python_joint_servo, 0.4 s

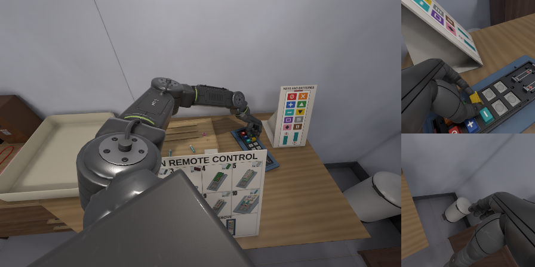R joints 123 49 -98 114 83 -81 66, 505 -161 380, 0 0 -100, 100 0 0, 81, tips 13 -10 103, 18 89 104, 3 89 105, -11 90 102, -24 88 86. L joints 65 54 -87 69 122 -41 -23, 569 282 38, -22 -38 -90, -91 40 5, 7, tips 13 -25 104, 13 -54 105, 6 -37 63, -8 -34 55, -18 -33 50. Torso joints 693. Base. Head 53 49. Camera 101 62 600, 39 52 -76, 80 -61 0
right.servo_j([2.143, 0.856, -1.713, 1.989, 1.444, -1.411, 1.148])
right.gripper.move(0.081)
right.move_thumb(0.013, -0.010, 0.103)
right.move_index(0.018, 0.089, 0.104)
right.move_middle(0.003, 0.089, 0.105)
right.move_ring(-0.011, 0.090, 0.102)
right.move_little(-0.024, 0.088, 0.086)
left.servo_j([1.133, 0.950, -1.520, 1.206, 2.127, -0.723, -0.394])
left.gripper.move(0.007)
left.move_thumb(0.013, -0.025, 0.104)
left.move_index(0.013, -0.054, 0.105)
left.move_middle(0.006, -0.037, 0.063)
left.move_ring(-0.008, -0.034, 0.055)
left.move_little(-0.018, -0.033, 0.050)
torso.move(0.693)
base.move(0.000, 0.000, 0.000)
head.move(0.920, 0.861)

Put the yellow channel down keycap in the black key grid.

right.servo_j([2.143, 0.856, -1.713, 1.988, 1.444, -1.411, 1.147])
left.servo_j([1.133, 0.960, -1.528, 1.229, 2.113, -0.696, -0.365])
left.gripper.move(0.000)
left.move_thumb(0.012, -0.030, 0.105)
left.move_index(0.014, -0.047, 0.106)
left.move_middle(0.005, -0.037, 0.063)
left.move_ring(-0.009, -0.034, 0.055)
